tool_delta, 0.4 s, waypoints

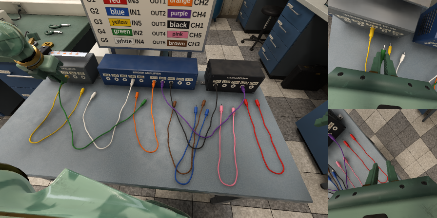R 428 319 185, 18 94 29, 85 0 -53, 23. L -406 377 429, 2 94 33, 100 0 -6, 11. Base. Head 19 53. Camera 472, 0 80 60, 100 0 0

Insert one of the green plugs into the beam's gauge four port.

R500500500 L511493544499501503489 B500500500
